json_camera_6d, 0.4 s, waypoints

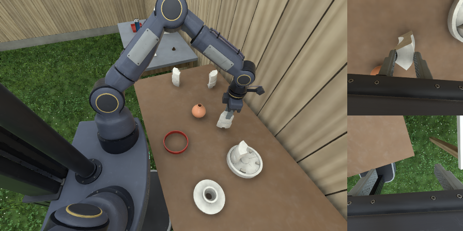R 135 423 207, 1 62 79, 8 78 -61, 110. L 253 -11 718, 2 61 79, -14 78 -60, 34. Base. Camera 681, -2 -62 -79
{"right": {"position": [0.135, 0.423, 0.207], "rotation": [0.996, -0.075, 0.040, 0.084, 0.784, -0.615], "gripper": 0.110}, "left": {"position": [0.253, -0.011, 0.718], "rotation": [0.990, 0.097, -0.099, -0.138, 0.785, -0.605], "gripper": 0.034}, "base": [0.000, 0.000, 0.000]}

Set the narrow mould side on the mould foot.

{"right": {"position": [0.135, 0.423, 0.207], "rotation": [0.996, -0.076, 0.039, 0.084, 0.785, -0.614], "gripper": 0.110}, "left": {"position": [0.262, -0.022, 0.684], "rotation": [0.999, 0.030, -0.045, -0.051, 0.790, -0.611], "gripper": 0.029}, "base": [0.000, 0.000, 0.000]}
